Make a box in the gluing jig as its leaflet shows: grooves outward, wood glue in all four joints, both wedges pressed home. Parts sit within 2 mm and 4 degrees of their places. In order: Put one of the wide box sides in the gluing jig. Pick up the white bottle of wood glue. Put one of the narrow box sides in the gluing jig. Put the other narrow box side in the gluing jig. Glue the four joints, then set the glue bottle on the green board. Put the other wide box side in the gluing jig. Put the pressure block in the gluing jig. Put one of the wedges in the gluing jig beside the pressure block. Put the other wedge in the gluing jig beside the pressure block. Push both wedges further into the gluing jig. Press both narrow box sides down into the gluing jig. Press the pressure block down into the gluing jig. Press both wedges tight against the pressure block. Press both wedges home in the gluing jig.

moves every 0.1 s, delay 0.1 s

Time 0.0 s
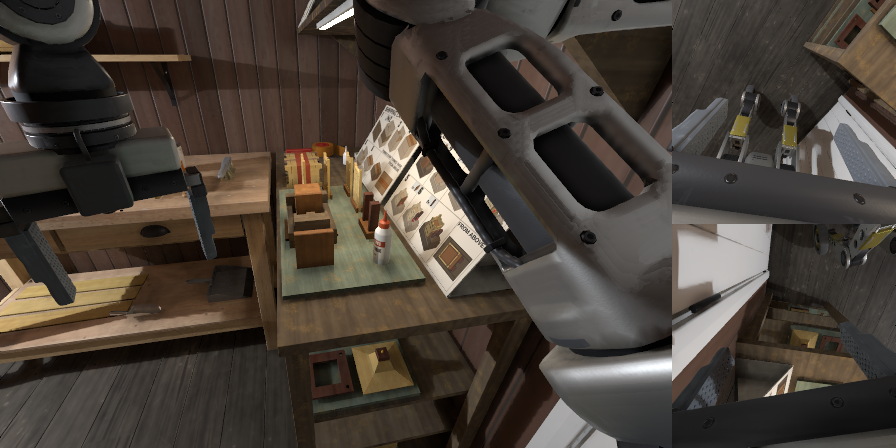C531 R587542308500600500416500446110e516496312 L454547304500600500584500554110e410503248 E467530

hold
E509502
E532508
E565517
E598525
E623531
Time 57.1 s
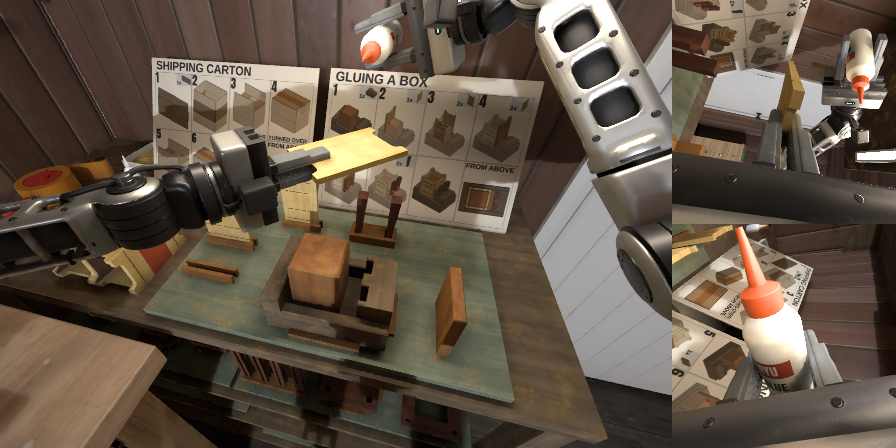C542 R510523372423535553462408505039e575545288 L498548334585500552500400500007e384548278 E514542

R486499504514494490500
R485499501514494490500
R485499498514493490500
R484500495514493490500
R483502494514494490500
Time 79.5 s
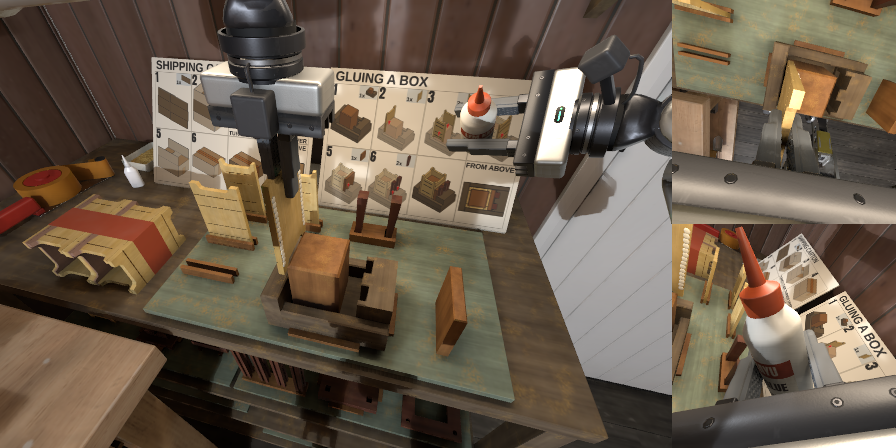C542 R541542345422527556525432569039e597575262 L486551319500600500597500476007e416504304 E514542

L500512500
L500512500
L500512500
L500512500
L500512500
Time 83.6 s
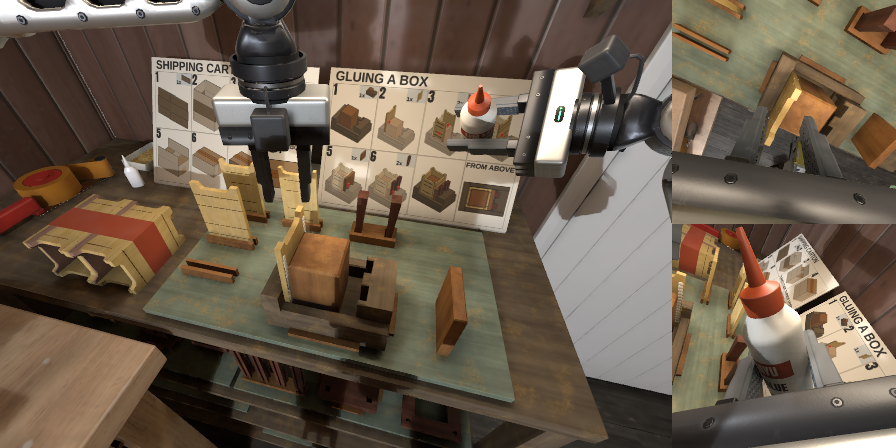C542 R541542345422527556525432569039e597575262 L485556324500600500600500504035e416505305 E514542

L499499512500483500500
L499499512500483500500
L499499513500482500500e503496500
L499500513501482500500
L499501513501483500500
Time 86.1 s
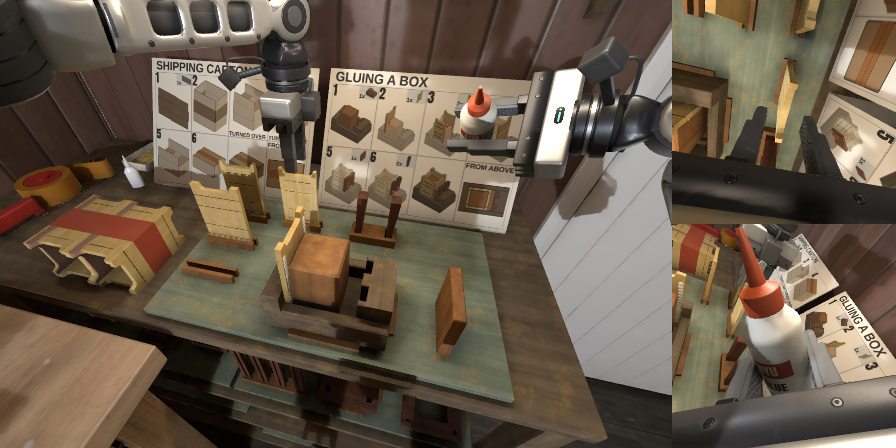C542 R541542345422527556525432569039e597575262 L483567362500600500523500597035e431510312 E514542

L501517500
L501517501
L500515501
L500512500
L500506500
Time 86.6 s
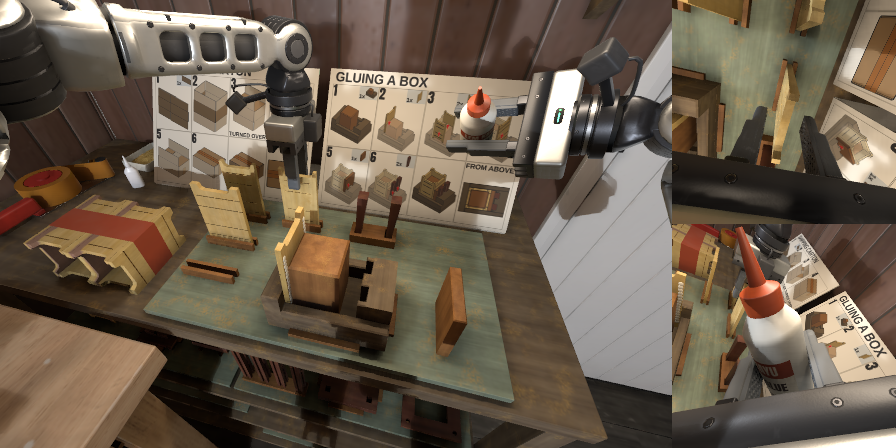C542 R541543345422527556525432569039e597575262 L483576362500600500523500597035e430514313 E514542

hold
hold
L500500500500500500465
hold
hold
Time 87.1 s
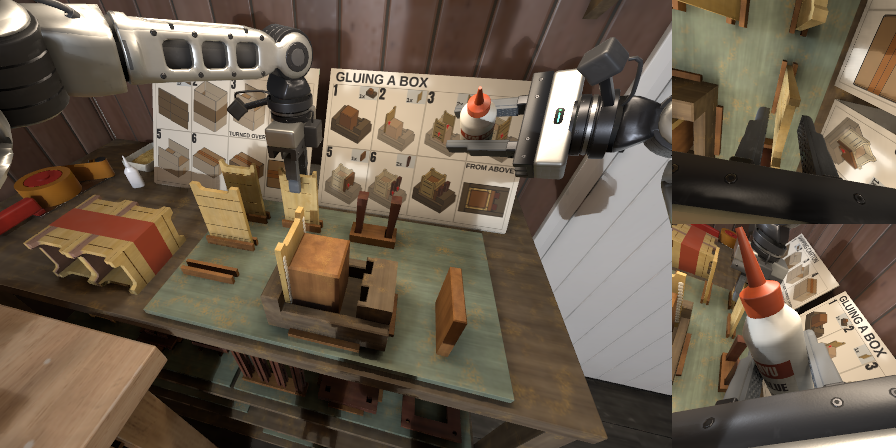C542 R541543345422527556525432569039e597575262 L483578362501600500523500597015e430515314 E514542

hold
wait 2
L500490500
L500480499501501500500
L501475497501507500500
L501476496500513500500e500488496
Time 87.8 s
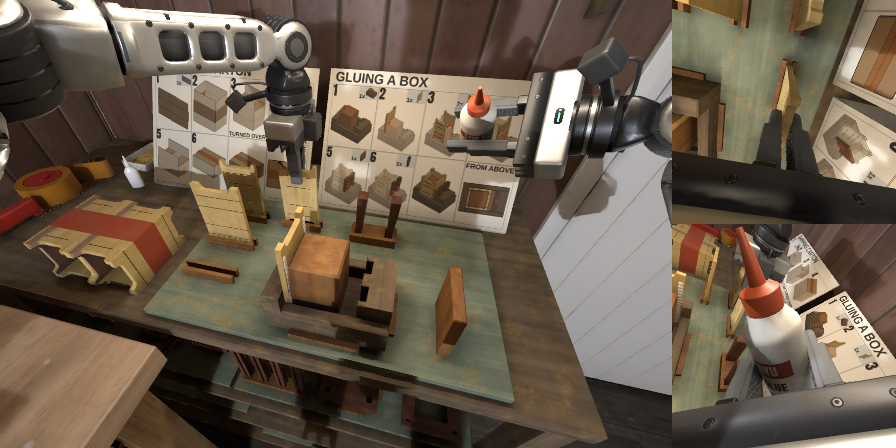C542 R541543345422527556525432569039e597575262 L483574362501600501523499597007e430513313 E514542

L501483495500517500500
L501490494500518500500
L501494494500519500500
L501495494500519500500
L502497494499519500500
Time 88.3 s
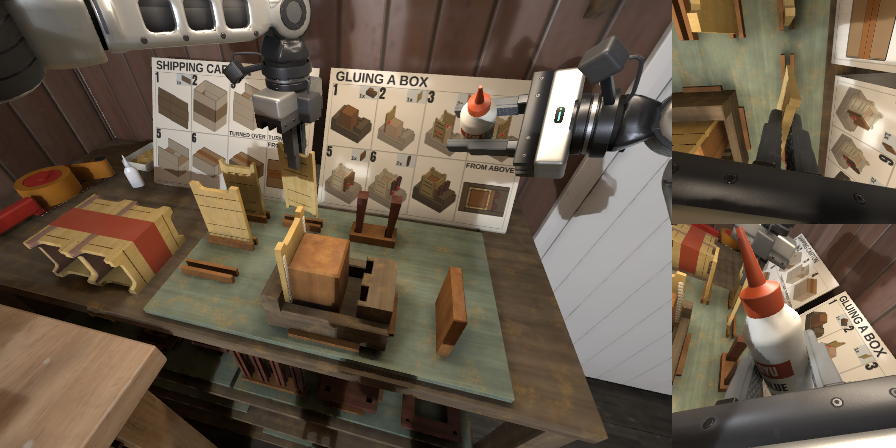C542 R541542345422527556525432569039e597575262 L484565359501600501552499586007e429509312 E514542

L501497494499519500500
L501498494500519500500
L501498495500519500500e498497499
L501498495500519500500
L502498494500519500500
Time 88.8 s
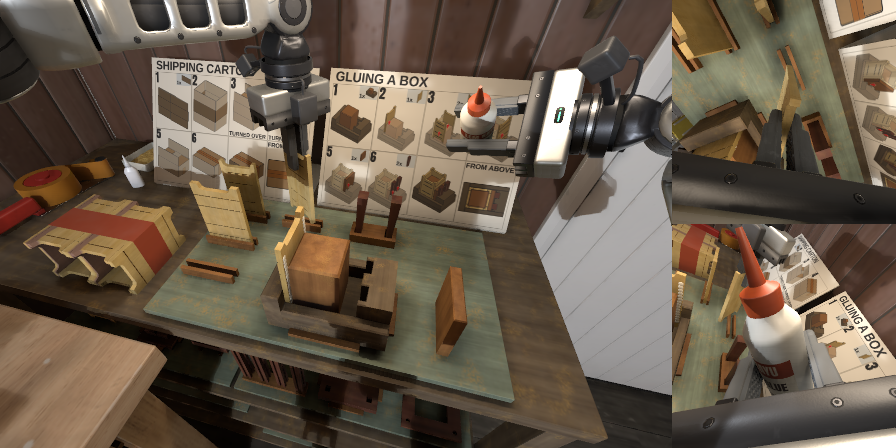C542 R541543345422527556525432569039e597575262 L485564356501600500579499561007e428510311 E514542

L502499494500519500500
L501499495500519500500
L501499495500519500500
L502499496500519500500
L503499496500519500500
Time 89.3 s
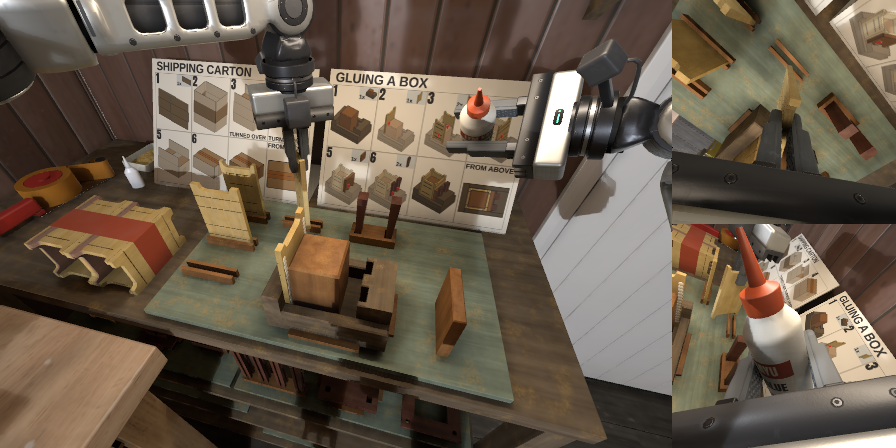C542 R541543345422527556525432569039e597575262 L485564353501600500596499529007e426510311 E514542

L504499496500519500500
L504499496500519500500e502498500
L504500496500519500500
L504499497500519500500
L504499497500519500500
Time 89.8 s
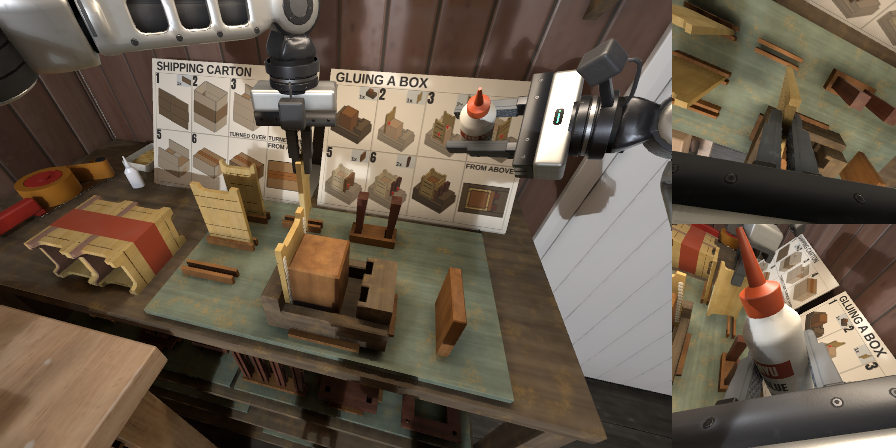C542 R541543345422527556525432569039e597575262 L487563351501600500600499493007e427510311 E514542

L504500497500519500500
L505500497500519500500
L505499497500519500500
L505499497500519500500
L506500496500519500500e504498500
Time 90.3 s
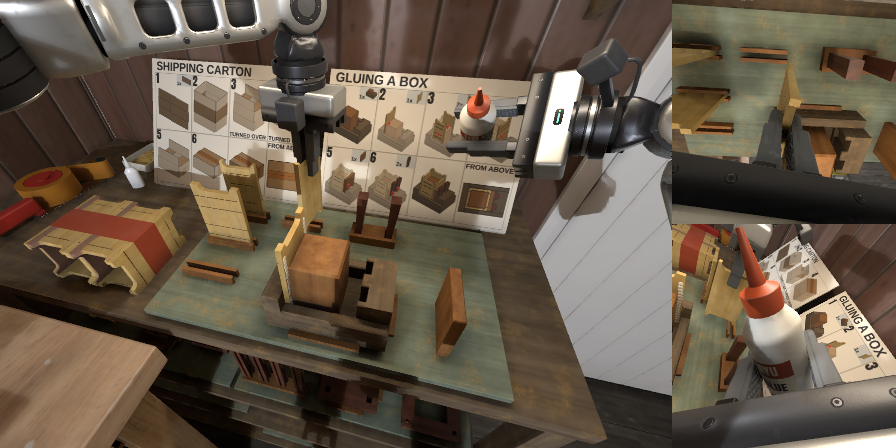C542 R541543345422527556525432569039e597575262 L490563350501600499591499457007e428512312 E514542

L506500496500519500500
L505499496500519500500
L504499496500519500500
L505500495500519500500
L506500495500519500500
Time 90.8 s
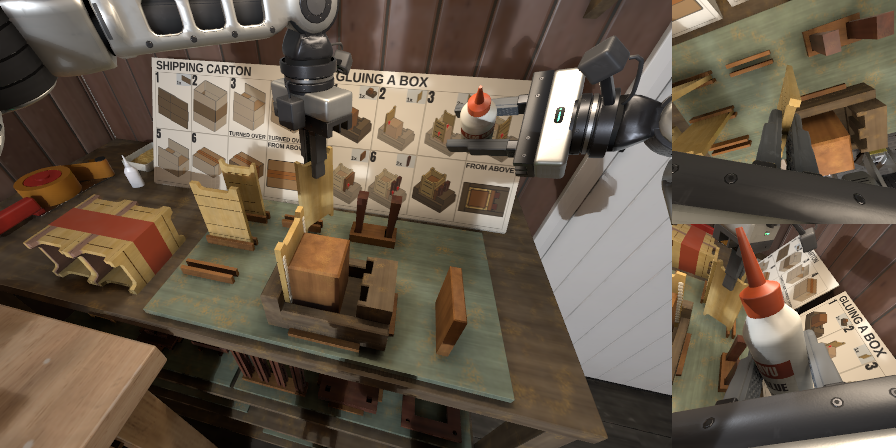C542 R541542345422527556525432569039e597575262 L493562348500600499569499428007e430511313 E514542

L505500495500519500500
L505500496500519500500
L505500497500519500500e504498501
L506500497500519500500
L506500496500519500500
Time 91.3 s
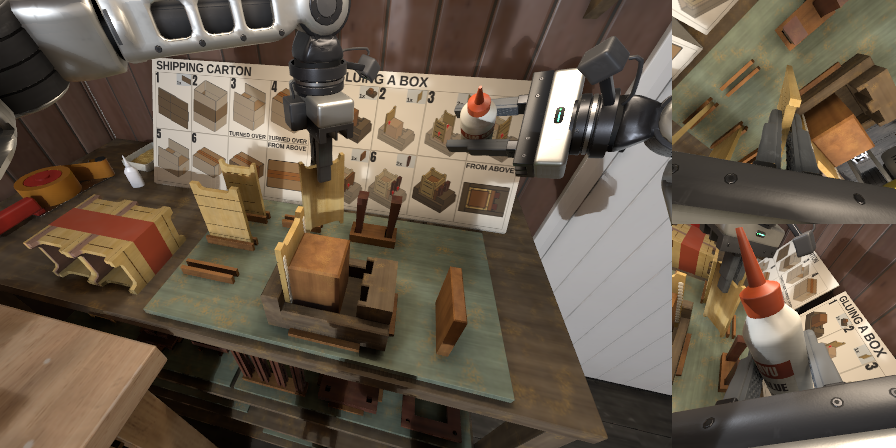C542 R541542345422527556525432569039e597575262 L496563345500600499542499409007e431512313 E514542

L505500496500519500500
L505499495500519500500
L506500493500519500500
L507500491500519500500
L506500488500518500500
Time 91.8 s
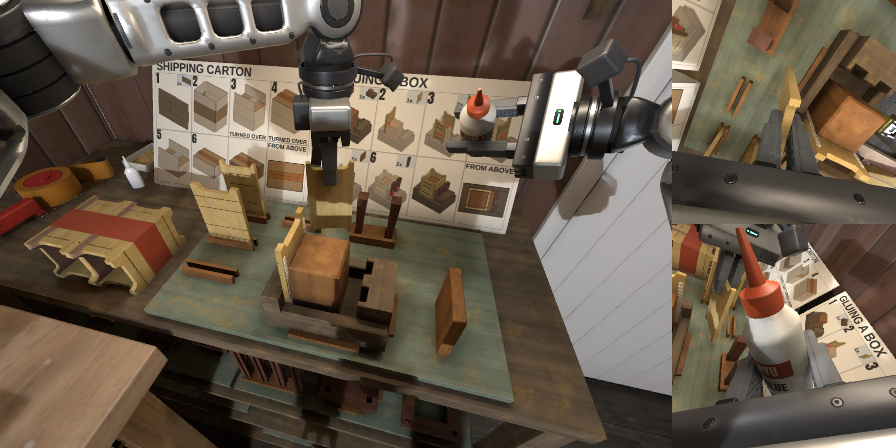C542 R541543345422527556525432569039e597575262 L499563343500600499503499400007e433513314 E514542

L503500478500515500500e495497498
L499501468500512500500
L496501469500507500500
L495501476500503500500
L497500487
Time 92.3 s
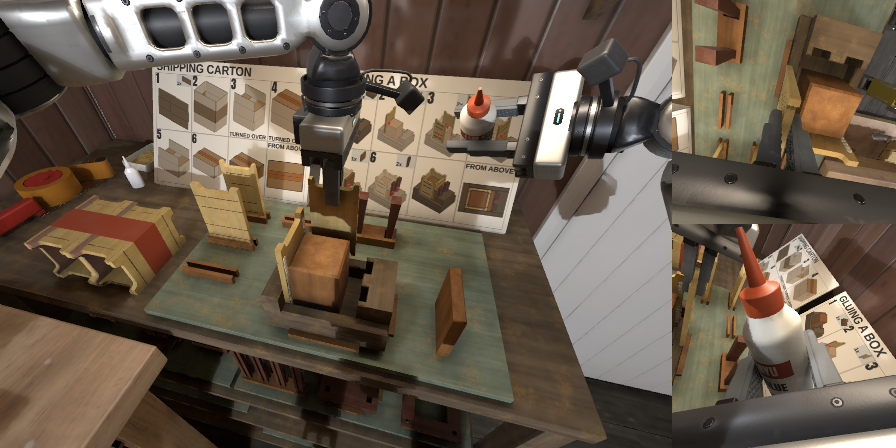C542 R541543345422527556525432569039e597575262 L500563330499600500478500403007e430513313 E514542

hold
L500500500
hold
hold
L500501499
L499503498
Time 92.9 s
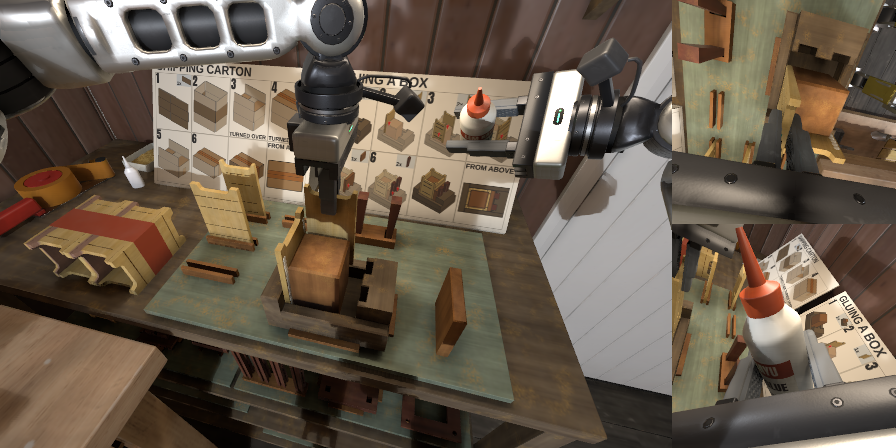C542 R541543345422527556525432569039e597575262 L499563327499600500477500403007e429513313 E514542

L499505499
L500505500
L500507500
L500509499
L500509499
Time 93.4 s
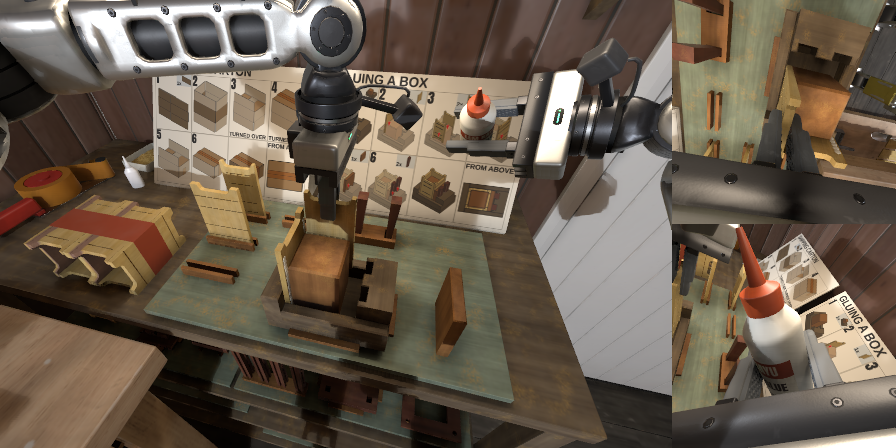C542 R541543345422527556525432569039e597575262 L499566326499600500477500403007e428514313 E514542

L500509500
L500509500499501500500
L500509500e501501500
L500508500
L500506499
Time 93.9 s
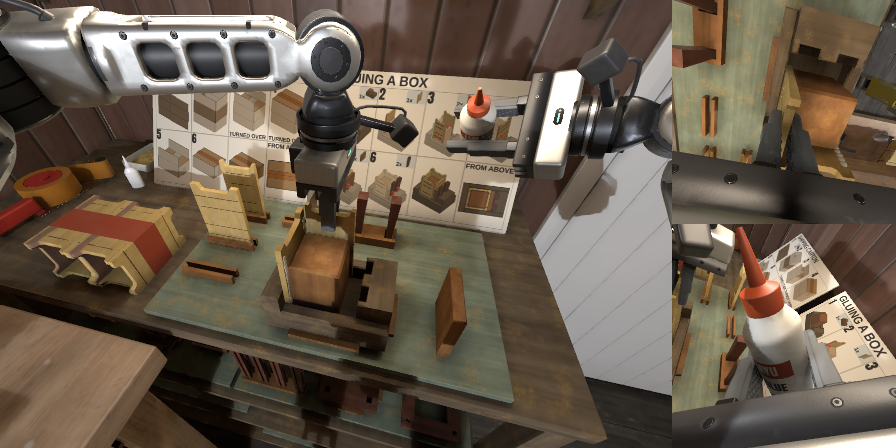C542 R541543345422527556525432569039e597575262 L499571326500600499476499403007e428516313 E514542

hold
hold
L500500500
hold
hold
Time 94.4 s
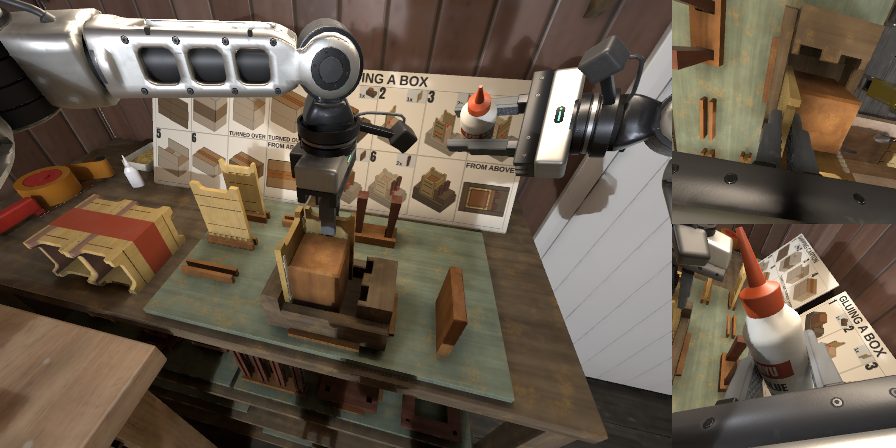C542 R541542345422527556525432569039e597575262 L499572326500600499476499403007e428516313 E514542

hold
L499501500
L498501500
L497501500
L497500500
hold
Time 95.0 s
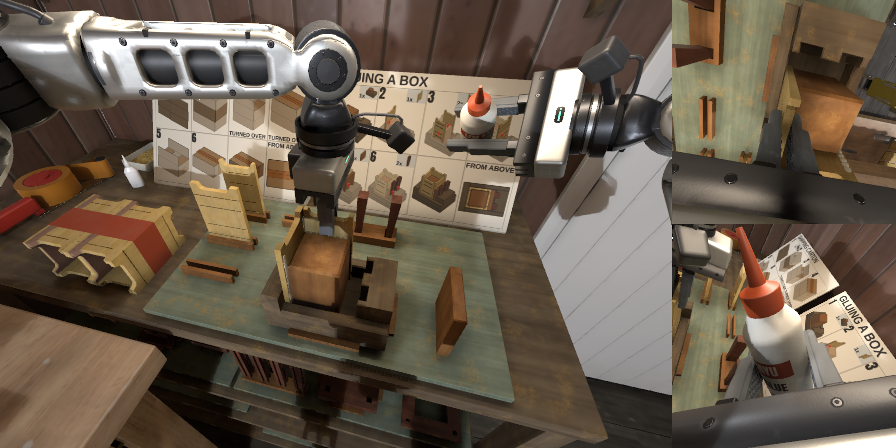C542 R541542345422527556525432569039e597575262 L498573327500600499476499403007e428516313 E514542

hold
L499500500
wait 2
L499500500
L498500500
hold
L498500500500500501500
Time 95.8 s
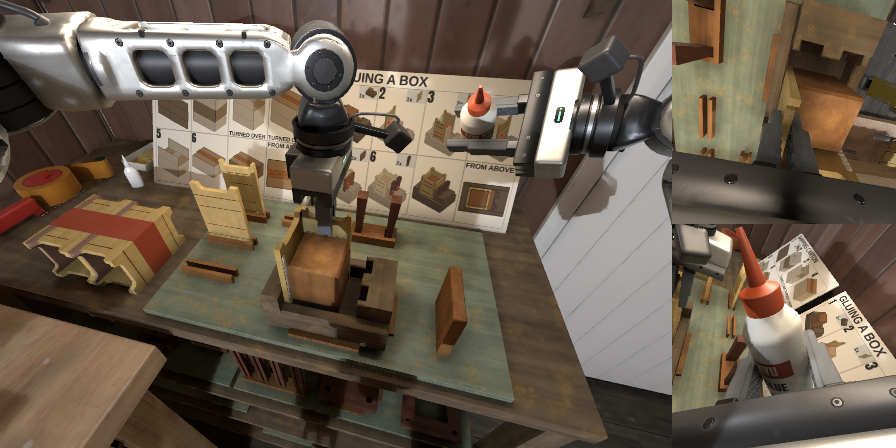C542 R541542345422527556525432569039e597575262 L498573327500600499476499403007e427517313 E514542

hold
hold
L498500500500500501528
hold
hold
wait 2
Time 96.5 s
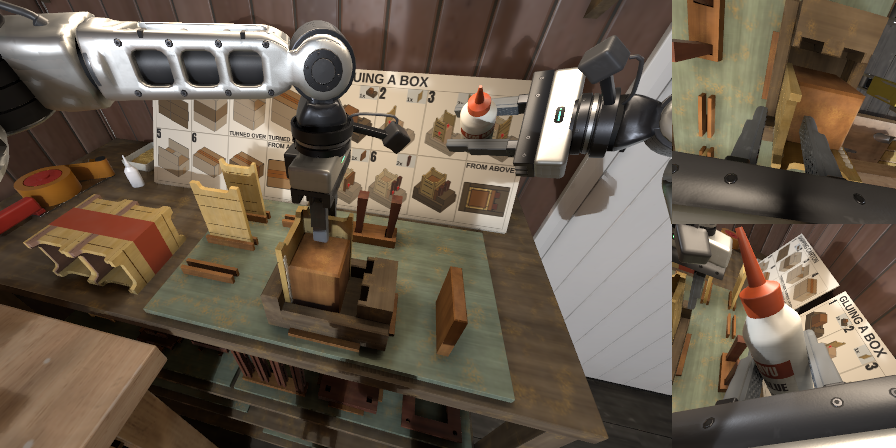C542 R541542345422527556525432569039e597575262 L497573327500600499476499403035e427517313 E514542

hold
hold
L500491500
L500481500
L498471501
L494467505
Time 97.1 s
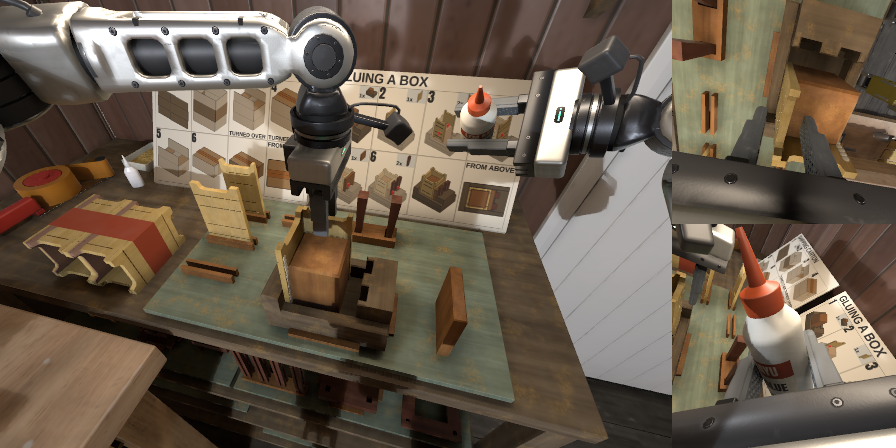C542 R541542345422527556525432569039e597575262 L497570327499600499476499403035e427515313 E514542

L484475515
L475487524e485496494
L471495529500499500500
L470498530
L470500531
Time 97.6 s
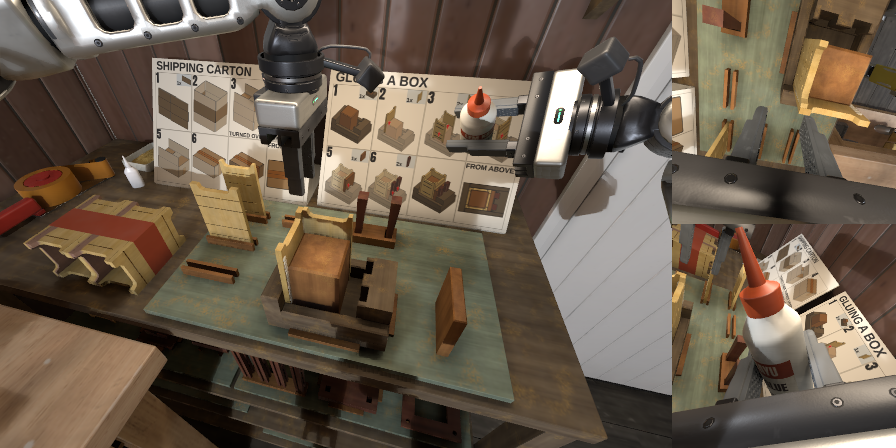C542 R541543345422527556525432569039e597575262 L488558336500600499477499403035e421512310 E514542

L470501531
L470503530
L470504529
L471506529e494502498
L472508529
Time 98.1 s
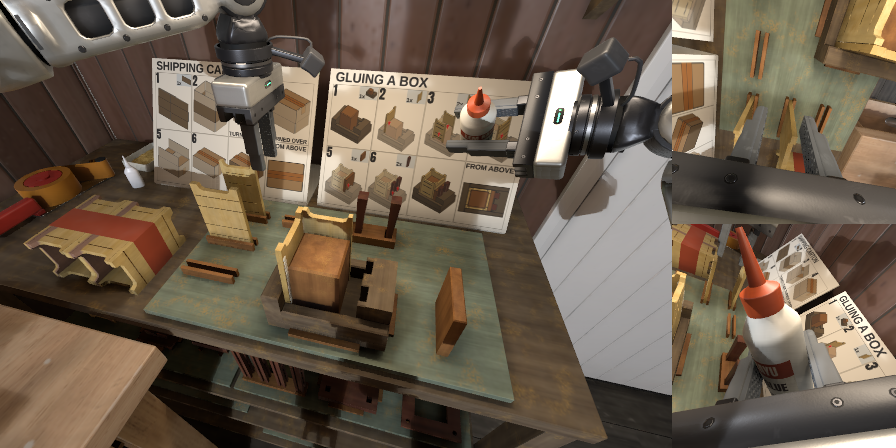C542 R541543345422527556525432569039e597575262 L471559352500600499477499403035e415516308 E514542

L472511529
L472513528501500500500
L478511523
L485508515
L492504508
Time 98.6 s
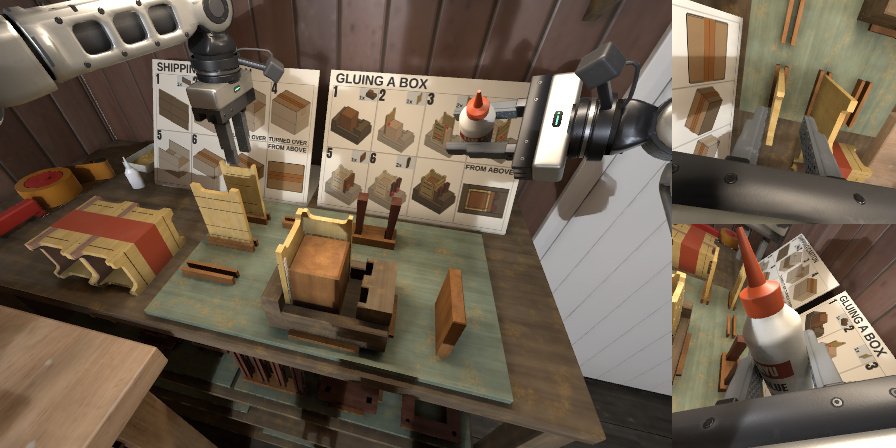C542 R541543345422527556525432569039e597576262 L456566367500600499477499403035e415519309 E514542

hold
hold
hold
hold
L500505500
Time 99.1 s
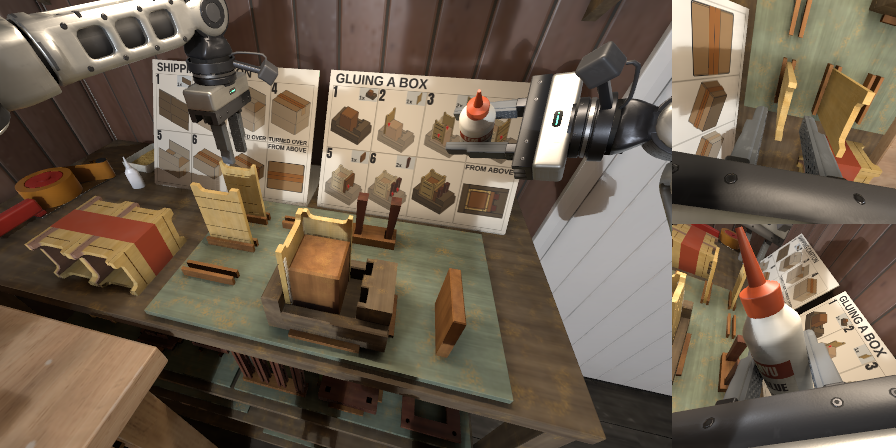C542 R541543345422527556525432569039e597576262 L454567369500600500477500403035e415520309 E514542

L500510500
L500513500
L500514499
L499516499
L499516500
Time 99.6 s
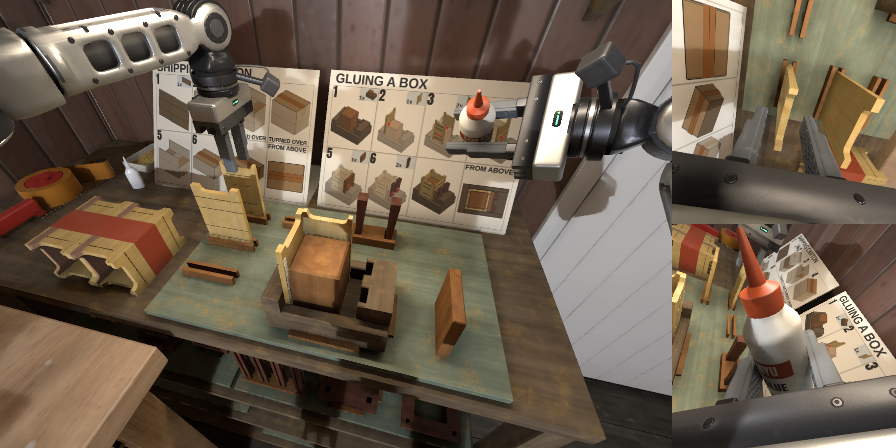C542 R541543345422527556525432569039e597576262 L454572369500600500477500403035e414522309 E514542

L500514500
L500511500
L500506500
hold
hold
